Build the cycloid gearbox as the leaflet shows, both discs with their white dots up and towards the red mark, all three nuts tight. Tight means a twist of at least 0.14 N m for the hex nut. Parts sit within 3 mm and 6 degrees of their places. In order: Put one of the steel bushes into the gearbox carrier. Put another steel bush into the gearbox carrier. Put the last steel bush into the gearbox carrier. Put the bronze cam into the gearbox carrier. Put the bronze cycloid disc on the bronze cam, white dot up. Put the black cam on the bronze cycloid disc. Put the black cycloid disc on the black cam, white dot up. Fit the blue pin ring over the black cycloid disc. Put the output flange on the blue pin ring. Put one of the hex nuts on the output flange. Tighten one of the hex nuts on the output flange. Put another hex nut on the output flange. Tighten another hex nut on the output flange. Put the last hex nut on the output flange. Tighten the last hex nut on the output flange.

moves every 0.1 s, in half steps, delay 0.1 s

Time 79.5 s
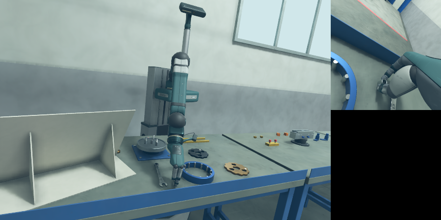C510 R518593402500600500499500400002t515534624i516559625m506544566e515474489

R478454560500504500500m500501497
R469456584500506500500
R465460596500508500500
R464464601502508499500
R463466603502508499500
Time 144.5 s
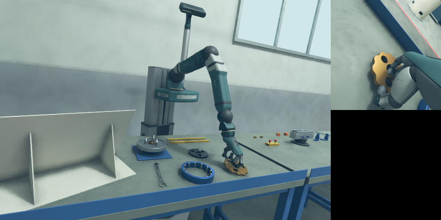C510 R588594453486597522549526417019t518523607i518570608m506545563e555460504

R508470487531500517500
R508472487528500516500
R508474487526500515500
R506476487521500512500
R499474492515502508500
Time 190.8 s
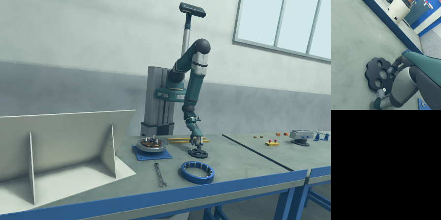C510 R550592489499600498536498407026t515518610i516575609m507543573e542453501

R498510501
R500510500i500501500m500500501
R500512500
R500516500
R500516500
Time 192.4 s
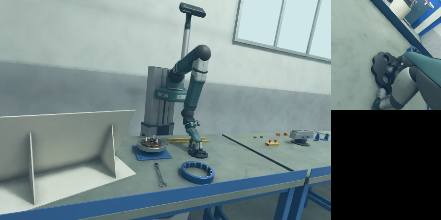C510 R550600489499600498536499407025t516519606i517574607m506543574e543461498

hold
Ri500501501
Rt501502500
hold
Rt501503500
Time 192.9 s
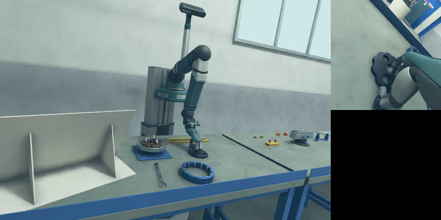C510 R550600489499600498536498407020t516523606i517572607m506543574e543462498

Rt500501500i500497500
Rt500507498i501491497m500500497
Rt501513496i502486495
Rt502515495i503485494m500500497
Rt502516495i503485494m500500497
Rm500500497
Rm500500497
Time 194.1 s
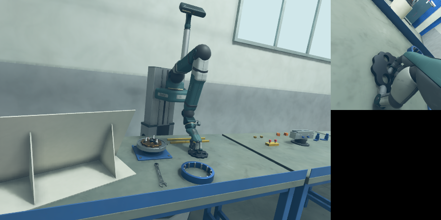C510 R550600490498600501536501407018t517524607i517571607m506544566e543460498

R502470493527500510500t502516493i503485494m500501498
R501468491531500511500
R503466491534500512500m500501499
R504466488536500513500t501516493
R504470486534500512500
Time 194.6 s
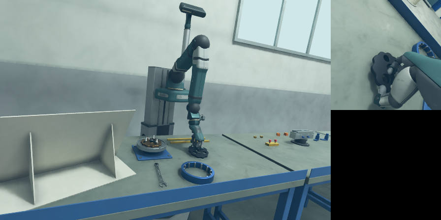C510 R550593489489596526535529411018t517524607i517571608m506545563e540446505

R505472484531500511500
R506476485528500510500
R506476487524500509500
R501472489516500505500
R496466493507500502500
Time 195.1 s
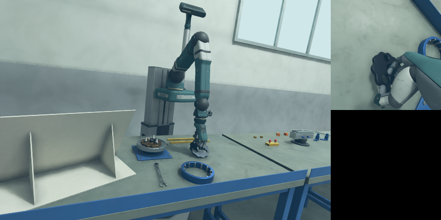C510 R551586487479583552530556423018t517525607i517571608m506545562e539443507

R480460496500504500500
R459454497500510500500
R439452493500514500500
R425456491500516500500
R419460491498518501500
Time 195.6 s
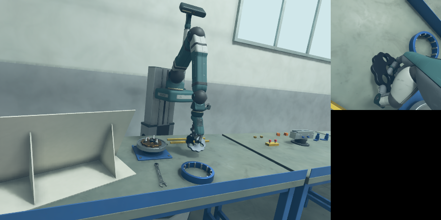C510 R542575485482580557525560424018t517525607i518571608m506545562e532435511

R415464492498518501500
R415466492500520500500
R413468493500520500500
R413472491500518500500
R413472491500518500500
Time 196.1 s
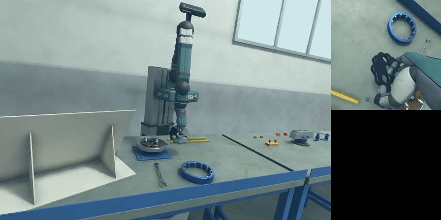C510 R520566483492580559510560421018t517525606i518571608m506545562e516428515

R413476491498520501500
R411480492498520501500
R417488490500516500500
R425500491500514500500
R445512493498510501500
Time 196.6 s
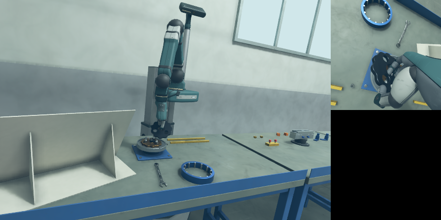C510 R497561481503579561496561421018t517525606i518571608m506545562e503427518

R470520497498506501500
R487516498
hold
R499500498
hold
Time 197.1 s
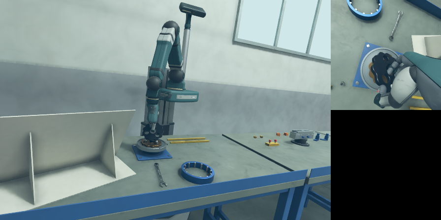C510 R489565480506579560492561421018t517525606i518571608m506545562e498430516

hold
R501504502491498503500
R501512504483494506500
R502514506479494507500
R502514506479494507500
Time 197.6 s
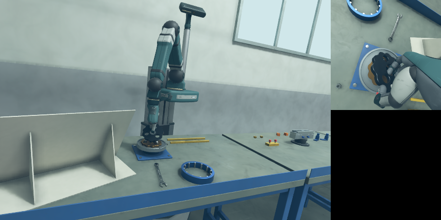C510 R488567480503584554493554416018t517525606i518571608m506545562e498430516

R501514504481494506500
R501514504485496505500
R501512504487498504500
R501510502487498504500
R503508501487498504500t501515494i502484491
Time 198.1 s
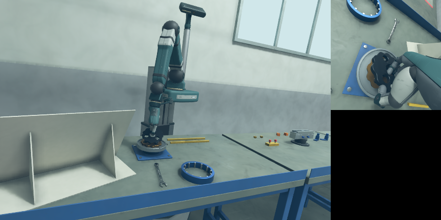C510 R488572481496591541494541409018t517525606i518571608m506545562e498430516

R503508501487498504500
R503506501487498504500
R501504502489498504500
R501506504489498504500
R501506502489498504500
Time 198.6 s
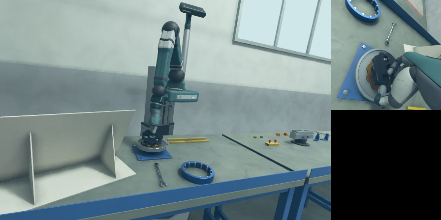C510 R488575481492595531494531405018t517524607i517571608m506545562e497431515

R503506501489498504500
R503504501489498504500
R501506504491498503500
R501506502491498503500
R503506501491498503500
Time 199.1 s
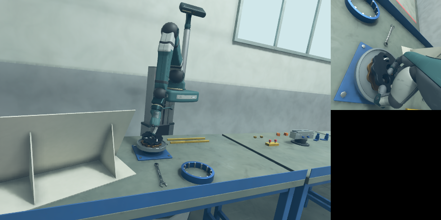C510 R488578481488597523495522403018t517524607i517571608m506545562e497433513

R503506501491498503500
R501506502491498503500
R501506502491500503500
R501506502492500503500
R501506502492498503500
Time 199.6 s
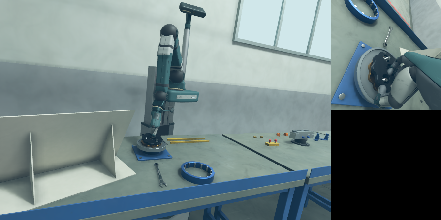C510 R488580481485598515495515401018t517524607i517571608m506545562e496436511

hold
hold
hold
R500502500500500500500t500512496i502488495
Rt500504499i501496499
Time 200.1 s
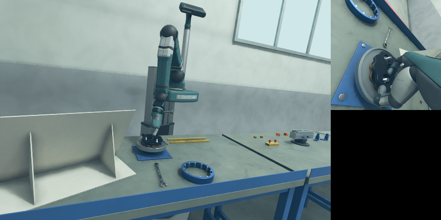C510 R488581481484598513496512401019t517524607i517571607m506545562e496437509

Rt500499500i500501500
Rt500497500i500504500
Rt499495500i499506500
Rt498494500m500499505
Ri499504500m500499506
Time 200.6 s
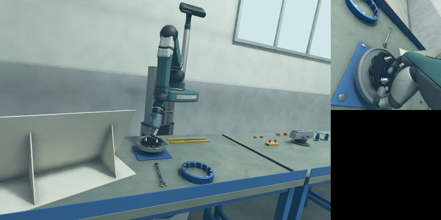C510 R488581481484598513496512401025t517520607i516575607m506545563e496438509

Rt500498500m500500507
Rt500499500m500500506
Ri499502501m500500505
Ri500502501
Rm500500502
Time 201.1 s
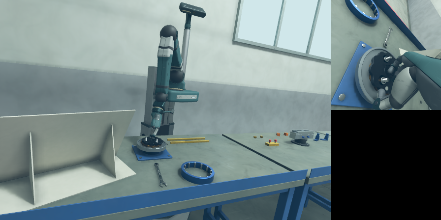C510 R488581481484598513496512401029t516517607i516578607m506544573e496438509

R498500501
R498496501
R500478500
R500460500i500499500
R500452500
R501456502
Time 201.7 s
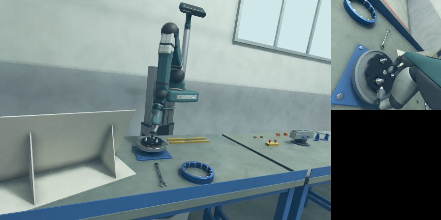C510 R488575481484598513496512401029t516517607i516578608m506544574e497433513

R500474500
hold
hold
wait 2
Rt501498503i500503505m500500504
Rt502491512i500511514m499503521
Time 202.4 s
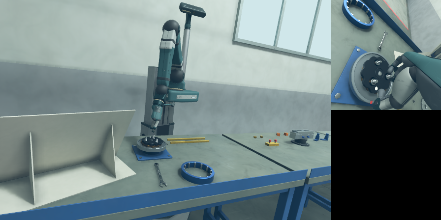C510 R488571482484598513496512401029t516517607i516578608m506544574e498428518

Rt500482516i502521515m498525542
Rt497476512i504522509m498548543
Rt499482504i505513502m499556526
Rt499490500m500532509
Rt500496499i502500500m500519500
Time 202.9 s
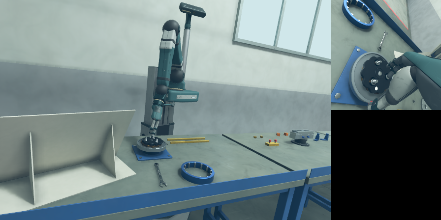C510 R488571482484598513496512401089t515492624i519605624m504588625e498428518

Rm500508499
hold
R507496496503496501500t500513501i500491500m500488500
R520490485505484503500t500516501i500490500m500488500
R541488470511468507500t500514501i500490500m500488500
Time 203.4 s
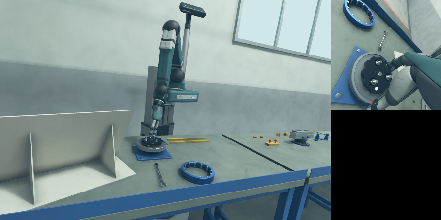C510 R489570481484598513497513401094t515492624i521600626m504603625e499428518

R565494455516452510500t500513500i500491499m500488500
R583502445519440513500t500514500i500489500m500488500
R593508437520434515500t500513500i500489500m500488500
R595512437520434515500t500511500i500488500m500488500
R596514439519436513500t500509500i500488500m500488500
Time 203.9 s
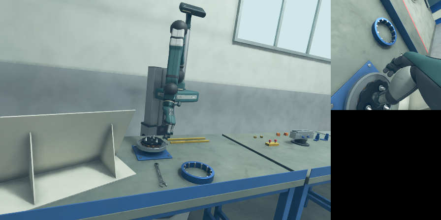C510 R505569469466593516539529413051t515515624i521582626m504582625e510429515

R596514441519438513500t500509500i500488500m500488500
R596514441517438513500t500500499i500498500m500499500
R594514441516440511500t501510498i500493498m500496499
R592512442516442511500t500503500i500496500m500496500
R590512443516442510500
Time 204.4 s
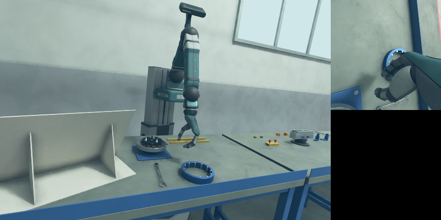C510 R529573452448585506575549456028t515526624i521568625m504570625e526439506

R589514443516442510500t500501500i500499500m500499500
R587514444515446508500t501512497i500492498m500496499
R581512446515450508500t500502500i500498500m500499500
R568510452513456506500t500505499i500496499m500497499
R549508465508468504500t499494502i500504501m500501501
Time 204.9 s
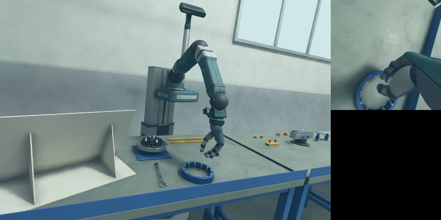C510 R553576436441580489580559507012t516535623i521560624m504564625e540457498

R529504480504482501500
R512500492500492500500
R501500497500498500500m500501500
hold
hold
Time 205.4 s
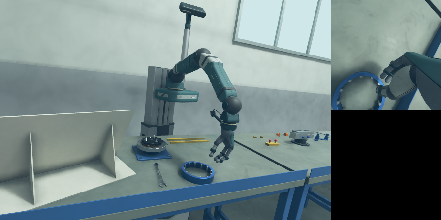C510 R560577431442580483577560523020t515529625i521564625m504565626e544466496

R499522503
R497546505
R497554505
R499552503
R499544503
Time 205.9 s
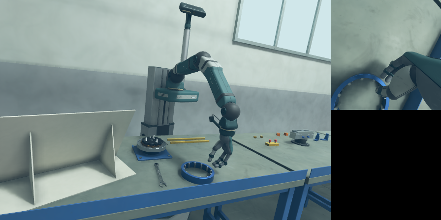C510 R560585431442580483577560523020t515529625i521564625m504565626e544471495

R500532500
R500516500
hold
R500500500
hold
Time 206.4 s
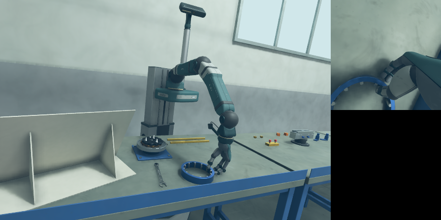C510 R560592432442580483577560523020t515529625i521564625m504565625e545476494

Rt500506500i500495500m500495500
R500502500
R500504500t500504500i500495500m500494500
R500506500t500501499i500495500m500494500
R502506499t500504499i500499500m500499500
R500506500t501516495i500494497m500497498
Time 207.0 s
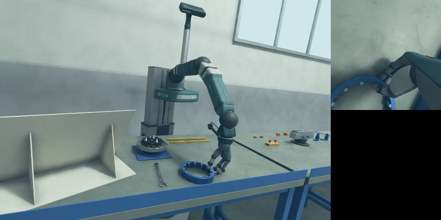C510 R560593432442580483577560523013t515530625i521559626m504559626e545477494

R497506499t503528490i499489495m500495497
Rt504535486i499484493m501491496
R500506500i499486494m501491496
Rt504533486
Rt503532486
Rm500490495
